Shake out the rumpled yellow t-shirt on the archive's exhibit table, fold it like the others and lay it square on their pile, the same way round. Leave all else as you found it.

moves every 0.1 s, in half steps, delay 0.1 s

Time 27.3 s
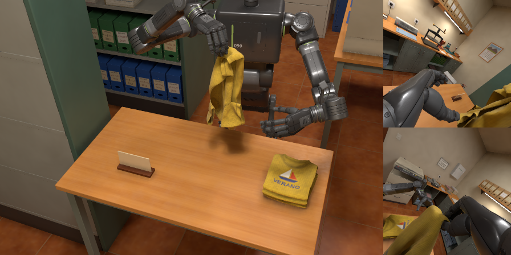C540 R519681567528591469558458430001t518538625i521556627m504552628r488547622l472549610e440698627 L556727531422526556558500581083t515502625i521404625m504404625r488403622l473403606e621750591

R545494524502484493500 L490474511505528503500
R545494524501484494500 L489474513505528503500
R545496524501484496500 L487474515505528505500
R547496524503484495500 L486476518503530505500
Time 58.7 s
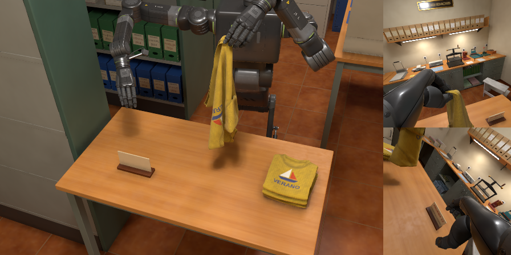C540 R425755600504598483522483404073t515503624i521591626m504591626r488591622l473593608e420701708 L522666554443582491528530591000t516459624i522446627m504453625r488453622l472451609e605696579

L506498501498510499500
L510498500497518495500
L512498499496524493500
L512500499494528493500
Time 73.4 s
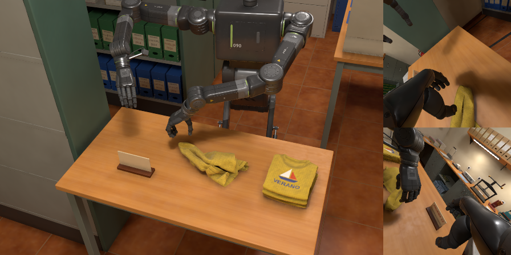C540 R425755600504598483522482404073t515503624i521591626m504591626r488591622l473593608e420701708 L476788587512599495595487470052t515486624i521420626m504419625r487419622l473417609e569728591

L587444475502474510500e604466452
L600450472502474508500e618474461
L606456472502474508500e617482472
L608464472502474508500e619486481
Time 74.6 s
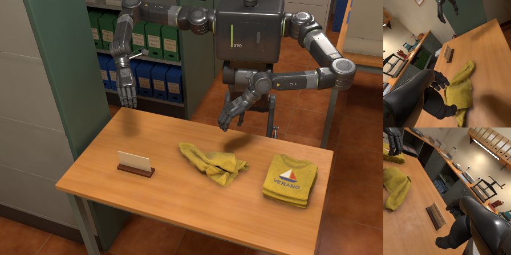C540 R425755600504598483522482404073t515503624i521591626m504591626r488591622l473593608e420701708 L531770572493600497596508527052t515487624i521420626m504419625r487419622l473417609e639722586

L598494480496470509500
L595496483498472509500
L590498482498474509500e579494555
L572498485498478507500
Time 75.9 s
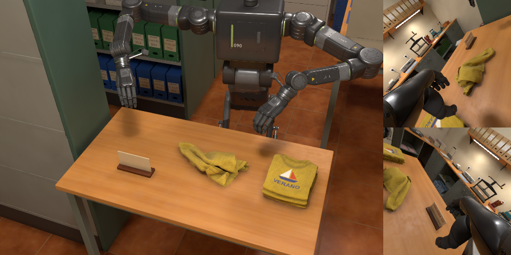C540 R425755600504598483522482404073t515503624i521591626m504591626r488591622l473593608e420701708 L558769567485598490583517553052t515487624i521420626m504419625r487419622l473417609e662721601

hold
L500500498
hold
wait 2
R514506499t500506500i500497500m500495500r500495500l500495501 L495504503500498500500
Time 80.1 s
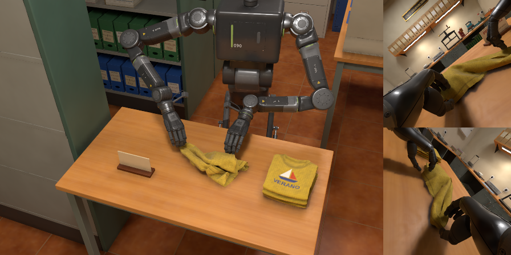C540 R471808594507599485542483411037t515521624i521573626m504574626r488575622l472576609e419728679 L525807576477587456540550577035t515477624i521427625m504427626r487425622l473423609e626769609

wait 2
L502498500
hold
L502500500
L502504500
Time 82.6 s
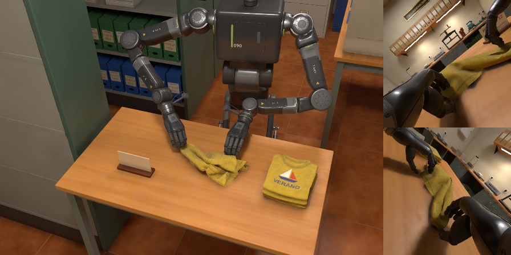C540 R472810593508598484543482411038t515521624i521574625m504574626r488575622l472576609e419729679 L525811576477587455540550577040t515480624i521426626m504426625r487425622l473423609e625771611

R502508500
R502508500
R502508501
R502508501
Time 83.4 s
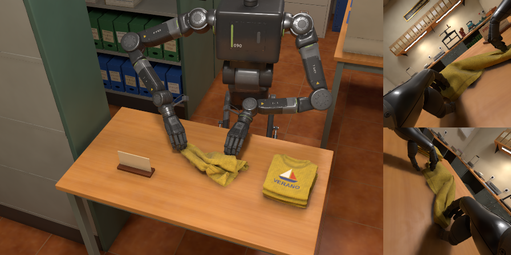C540 R472813594508598484543482411038t515520624i521574625m504574626r488575622l472576609e420731679 L525811576477587455540550577040t515480624i521426626m504426625r487425622l473423609e625771611

R502498500
hold
Rt501499501
hold
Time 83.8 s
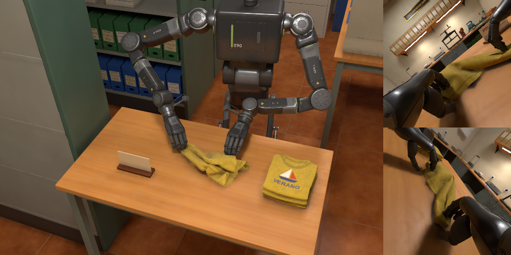C540 R472813593508598484543482411038t515520624i521574625m504574626r488575622l472576609e420731679 L525811576477587455540550577040t515480624i521426626m504426625r487425622l473423609e625771611

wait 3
Rt500499500
R500500500 L501498498
Rt500499499 L499500494
R501500498 L495500489
L495500487
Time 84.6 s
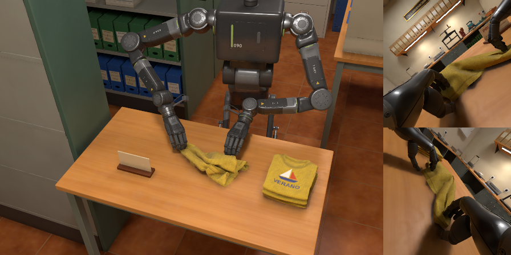C540 R472813594508598484543482411038t515520624i521574625m504574626r488575622l472576609e420731679 L525811575477587455540550577039t515480624i521426626m504426625r487425622l473423609e625770610

L495500487
R501498498 L497500486
L497500488
R501498498t500500501 L498500492
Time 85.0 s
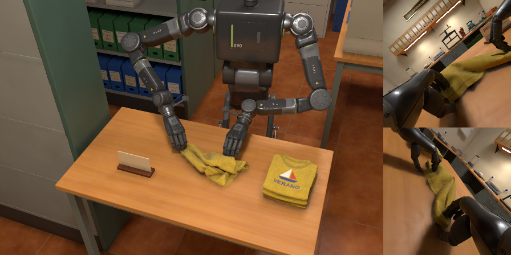C540 R472813593508598484543482411039t515519624i521574625m504574626r488575622l472576609e420731678 L524811573477587455540550577039t515480624i521426626m504426625r487425622l473423609e624770610

hold
Rt500501501
R502500500t500501500 Lt501501501
hold
Rt500503500i500499500m500498500r500498500l501497500 Lt501499501i500502500m500501501r500502500l500502500
Rt500506500i500495500m500494500r500494500l501494500 Lt500494500i500506500m500504500r500505500l500506500
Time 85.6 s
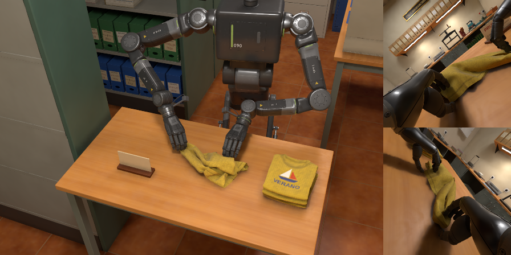C540 R472813593508598484543482411039t515520625i521574625m504573626r488575622l472576609e420731678 L523811572477587455540550577039t515480625i521426626m504426625r487425622l473423609e624770610

Lm500505500r500505500
Rt500506500i500495500m500494500r500494500l500495500 Lt500493500i500506500m500505500r500505500l500505500
Rt500505500i500495500m500494500r500494500l500495500 Lt500494500i500506500m500505500r500505500l500505500
Rt500505500i500495500m500494500r500494500 Lt500495500i500506500m500505500r500505500l500505500
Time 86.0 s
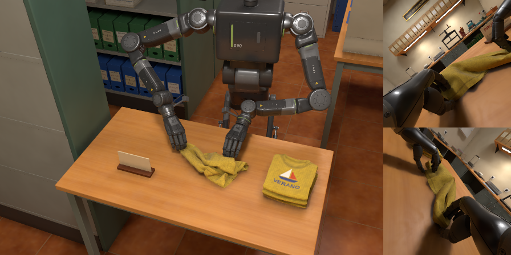C540 R472813593508598484543482411028t515525625i521569625m504567626r488569622l473570609e420732678 L523811572477587455540550577028t515474625i521432626m504430625r487431622l473429609e623770610

Rt500505500i500495500m500494500r500494500l500495500 Lt500495500i500506500m500505500r500505500l500505500
Rt500505500i500495500m500494500r500494500l500496500 Lt500494500i500506500m500505500r500505500l500505500
Rt500505500i500495500m500494500r500494500l500496500 Lt500494500i500506500m500505500r500505500l500505500
Rt500505500i500495500m500494500r500494500l500496500 Lt500494500i500506500m500505500r500505500l500505500
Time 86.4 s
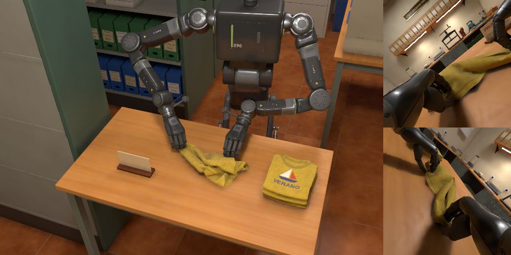C540 R472813593508598484543482411015t515531625i521563625m504560626r488561622l473564609e420732678 L523811572477587455540550577015t515468625i521439626m504436625r487437622l472435609e623770610

Rt500505500i500495500m500494500r500494500l500496500 Lt500494500i500506500m500505500r500505500l500504500
Rt500506500i500495500m500494500r500494500l500496500 Lt500494500i500507500m500505500r500505500l500505500
Rt500506500i500494500m500494500r500494500l500496500 Lt500493500i500507499m500505500r500505500l500505500
Rt500506500i500494500m500493499r500494499l500496500 Lt500493499i500507498m500505500r500505500l500505500
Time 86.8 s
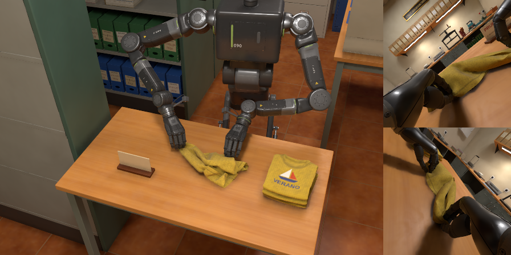C540 R472813593508598484543482411003t515537625i521557626m504553626r488554622l472559609e420732678 L523811572477587455540550577001t515461625i521446626m504443625r487443622l472441609e623770610

Rt500509499i500493499r500495499l500496500 Lt500494499m500505500r500505500l500505500
Rt500505499i500491498l500496500 Lm500506500r500506500l500505500
Rt501520493i499489496m500492496l500493500 Lm500506500r500505500l500505500
Rt504537483i498480491m501487493 Lt501493498m500502499
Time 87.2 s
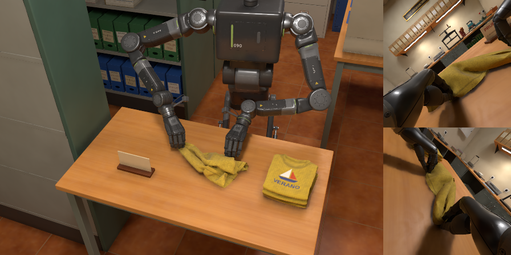C540 R472813593508598484543482411001t515536626i521553626m504551627r488547621l472554609e420732678 L523811572477587455540550577000t514458626i521449626m504449626r487450622l472448609e623770610

Rt507550470i497473486m502483490 Lt503473489i498515494m501507496
Rt507549470 Lt506457477i497523488m501511493l501501500
Rm503487492 Lt508453471i497528485m501513492
Li499529485
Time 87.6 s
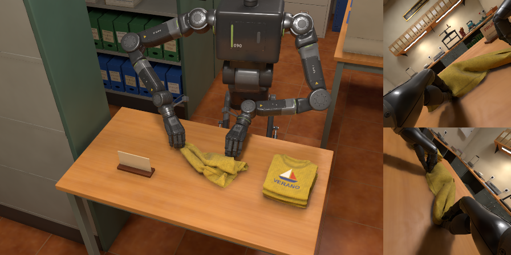C540 R472813593508598484543482411000t516540625i522554627m503547626r488547621l472549609e420732678 L523811572477587455540550577000t514454625i520448626m506450626r487453622l472451609e623770610

hold
Lt507458473m500514492
hold
hold
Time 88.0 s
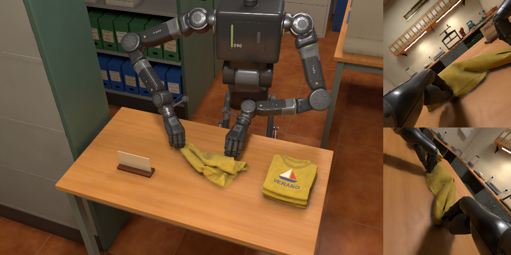C540 R472813593508598484543482411000t516540625i522554627m503547626r488547621l472549609e420732678 L523811572477587455540550577000t514451624i522449626m505450626r487453622l473451609e623770610

hold
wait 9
R501490498500502500500 L504492499
R501480496498504499500 L503482497
R501466494493506498500 L503468495
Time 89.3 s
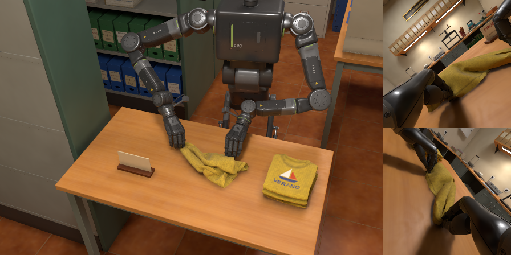C540 R472812593508598484542482411000t516541625i522554627m503547626r488547621l472549609e420731679 L524810572477587455540550577000t513450623i522450625m503450626r487453622l473451609e624770609

R501456494491508498500 L504456493
R500448492491510498500 L504448493e505482480
R502446489491510496500 L504446491e503480479
R502444489489510497500 L504446493t502505502i499500500m501499500r500497500l500498500e501480479
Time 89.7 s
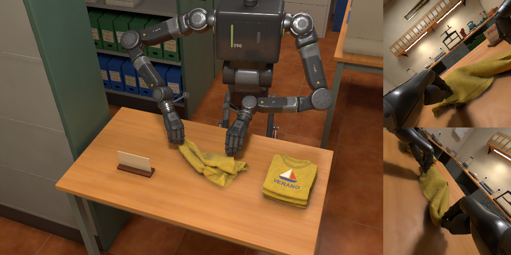C540 R472804591509597478536477410000t516541625i522554627m503547626r488547621l472549609e419729682 L524802571477586455540550577000t513450623i522451625m503450626r487453622l473451609e625767606

R502444489489512497500 L504446491t502507501i499499500l500496500e502482481
R502446489489512497500 L504448493r500497500e502482483
R500450490491510496500 L504450493t501503500i500501500e500484484
R500460492493508498500 L505460495t502491496i500506498m500503499
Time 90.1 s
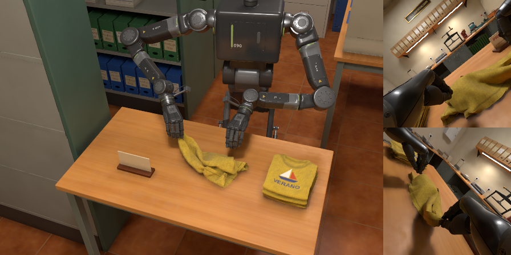C540 R471793589509595470529469409000t516541625i522554627m503547626r488547621l472549609e419727686 L524792569477587455540550577000t513456624i521450626m504449626r487450622l473448609e625763603

R501472494496504499500 L503472495t502491497i500504499m500502499
R503484497496502499500 Lt502498499i500501500m500501500
Lt501502500i500498501m500500499
L502498501i500499500
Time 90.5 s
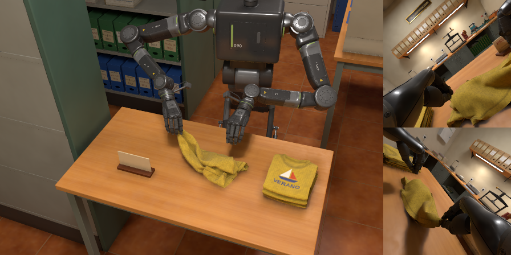C540 R471789587509594467526466410000t516541625i522554627m503547626r488547621l472549609e418727686 L525787568477587455540550577000t513456624i522450626m503449626r487449622l473447609e625762602

Lt501499499
Lt501497499i500501500m500501500
Lt501497499i500502499
R502496500 L504498499t501498499i500502499
R507484494502502500500 L512494499503500503500t501507501i501493501m500493501r500492501l498492502
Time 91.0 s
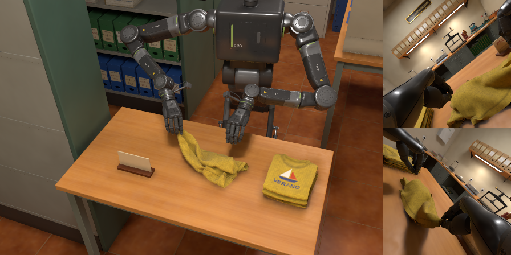C540 R471789587509594467526466410000t516541625i522554627m503547626r488547621l472549609e418727686 L525787569477587455540550577000t513456623i522449626m503449626r487449622l473447609e625762602

R516468488 L524488498505500505500t501523502i501478502m500478502r500481501l498479502
R526446479501504498500 L542482496510498508500t501532501i501471501m500474501r500470500l499475501
R535430473499506496500 L556476495513498509500t500527500i500475499m501476499r501479499l502476498
R537414466501508496500 L564470493515498511500t500515499i498486498l502486498e571466503
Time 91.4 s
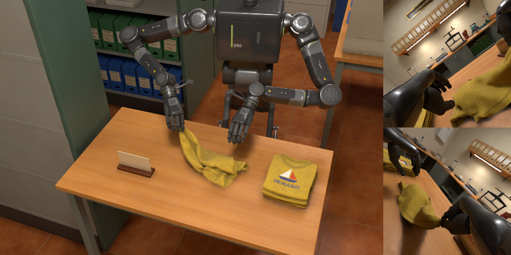C540 R475780584510594467523466409000t516541625i522554627m503547626r488547621l472549609e418727683 L531784568474588460537547580047t514484625i523422627m503424627r487422622l471422611e633760603

R539408466501506496500 L566466492515500513500r500494499e573458503
R537404466501506496500 L561462489515500513500
R536406469501508496500 L559462490517500512500t501500500i499500500
R534402471501508496500 L553460489517498512500
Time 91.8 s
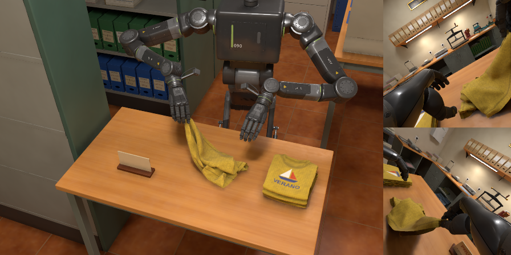C540 R481764578511594468518466408000t516541625i522554627m503547626r488547621l472549609e419727677 L542779567467589468534542584058t514490624i521416625m504417626r488417621l472415609e644754603

R532404472501508496500 L549460490515498513500
R531402474499506496500e511486436 L543458492515498513500
R529402474499506496500 L537456491516500515500
R525400477501508496500i496471485 L529456493517500519500
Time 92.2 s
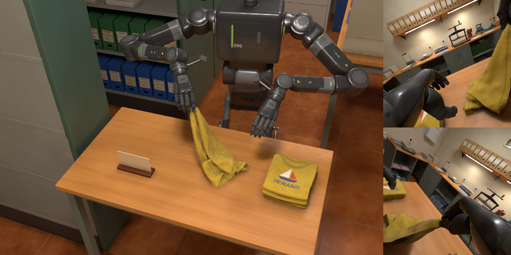C540 R488746573512594467513466407000t516541625i522554627m503547626r488547621l472549609e421727664 L551771565460589478529536589058t515489624i521417626m504417626r487416621l472415609e655746606

R523400478501508494500 L525456494516498523500
R522402482501508494500 L523454492517498529500
R520400483500508492500 L522454489516496531500
R520396483500508492500 L519452487516496533500e536466522
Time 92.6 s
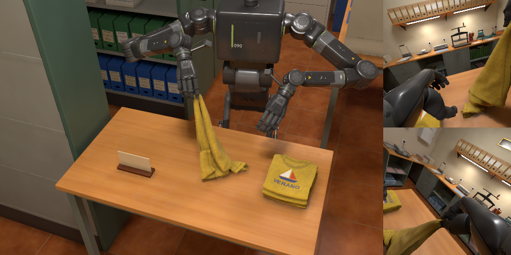C540 R493725568515593467505466406000t516541625i522554627m503547626r488547621l472549609e425721649 L555761564444582488522529593058t515489624i521417626m504417626r487416621l472415609e665738610

R519398483501506494500 L518452488516498533500
R519396483501506494500 L517448484517498535500
R517398486500508492500e527442450 L515448484517498535500
R516398488500508492500 L512446483516496533500
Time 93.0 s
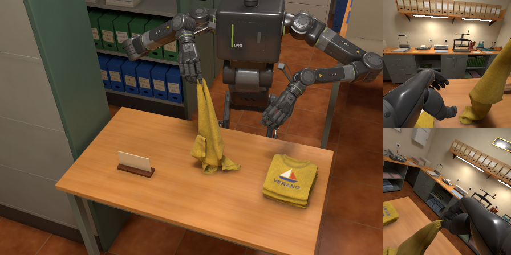C540 R496705564518593467499467406000t516541625i522554627m503547626r488547621l472549609e430712637 L558751561427568495514522596058t515489624i521417626m504417626r487416621l472415609e670732614

R514396488498508492500 L510444481516496533500
R512394489498508492500 L507442480516496533500
R512394491501508494500 L505442478516498533500
R511398493501506494500 L503444479516498533500
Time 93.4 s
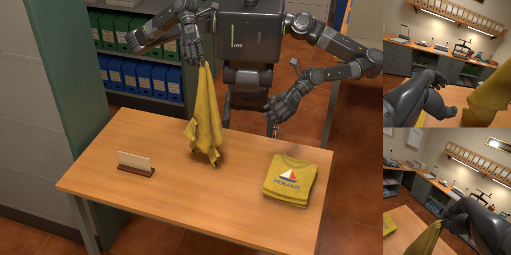C540 R499685562521592466492467406000t516541625i522554627m503548626r488547621l472549609e437700630 L559740557413550500508514599058t515489624i521417626m504417626r487416621l472415609e672730615

R509406496499506494500 L502448481515498529500
R505426497499506494500 L501458485512498524500
R502444500 L500466490508498517500
R498470500500502498500 L497482497504498509500
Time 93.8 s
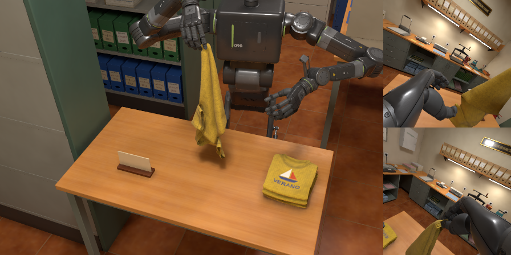C540 R500671560523591465488467406000t516541625i522554627m503548626r488547621l472549609e442692626 L559732553407536503505507600058t515489624i521417626m504417626r487416621l472415609e673729615

hold
L499498502
hold
hold
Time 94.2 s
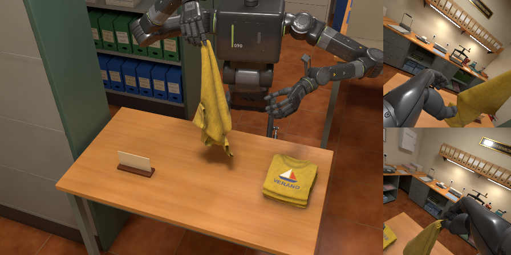C540 R500669560523591465488467406000t516541625i522554627m503548626r488547621l472549609e443689626 L559730553406533502505505600058t515489624i521417626m504417626r487416621l472415609e672729615

hold
hold
hold
hold
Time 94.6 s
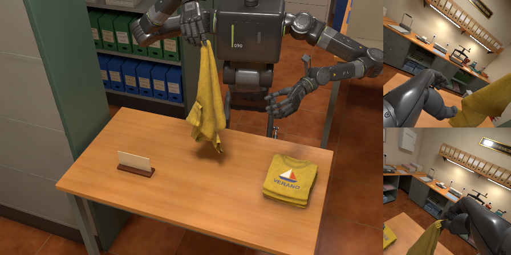C540 R500669560523591465488467406000t516541625i522554627m503548626r488547621l472549609e443689626 L559730553406533502505506600058t515489624i521417626m504417626r487416621l472415609e672729615

hold
hold
hold
hold
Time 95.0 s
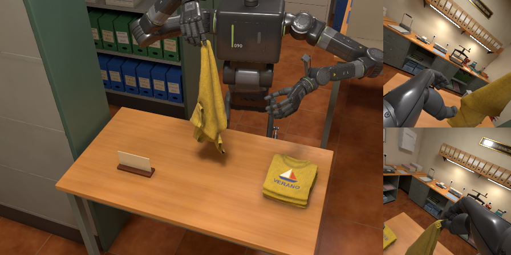C540 R500669560523591465488467406000t516541625i522554627m503548626r488547621l472549609e443689626 L559730553406534502505506600058t515489624i521417626m504417626r487416621l472415609e672729615

R498498507 L497496505
L495496505
hold
R499496504
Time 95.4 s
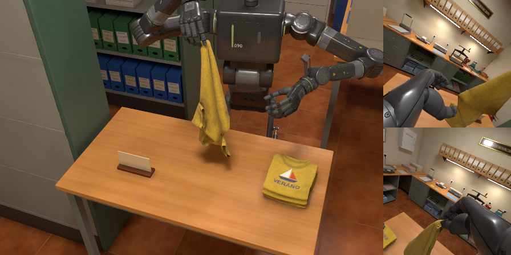C540 R500669561523591465488467406000t516541625i522554627m503548626r488547621l472549609e443689626 L558730553406534502505506600058t515489624i521417626m504417626r487416621l472415609e672729615

hold
hold
hold
hold
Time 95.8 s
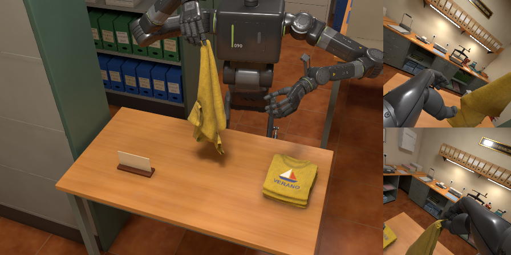C540 R500669561523591465488467406000t516541625i522554627m503548626r488547621l472549609e443689626 L558730553406534502505506600058t515489624i521417626m504417626r487416621l472415609e672729615

hold
hold
hold
hold
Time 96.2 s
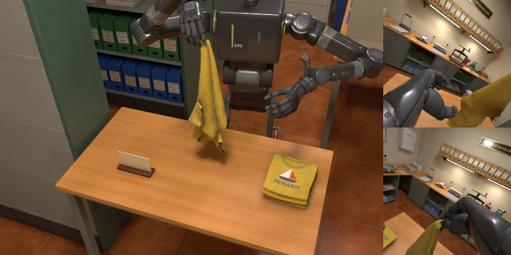C540 R500669561523591465488467406000t516541625i522554627m503548626r488547621l472549609e443689626 L558730553406534502505506600058t515489624i521417626m504417626r487416621l472415609e672729615

hold
hold
hold
hold
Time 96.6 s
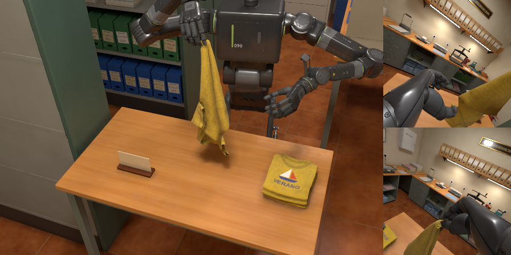C540 R500669561523591465488467406000t516541625i522554627m503548626r488547621l472549609e443689626 L558730553406534502505506600058t515489624i521417626m504417626r487416621l472415609e672729615

hold
hold
hold
hold
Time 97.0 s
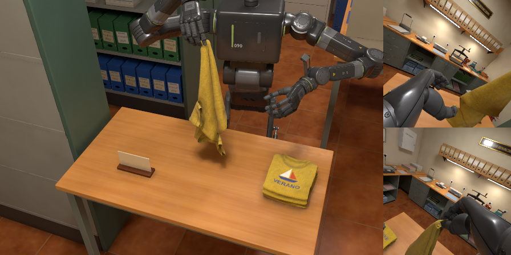C540 R500669561523591465488467406000t516541625i522554627m503548626r488547621l472549609e443689626 L558730553406534502505506600058t515489624i521417626m504417626r487416621l472415609e672729615

hold
hold
hold
hold
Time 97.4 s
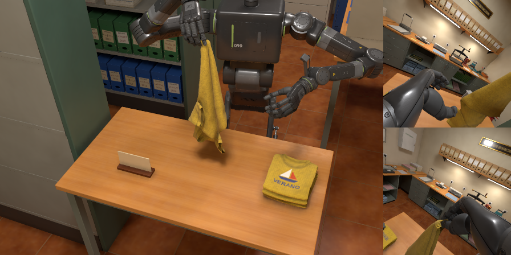C540 R500669561523591465488467406000t516541625i522554627m503548626r488547621l472549609e443689626 L558730553406534502505506600058t515489624i521417626m504417626r487416621l472415609e672729615

hold
hold
hold
hold
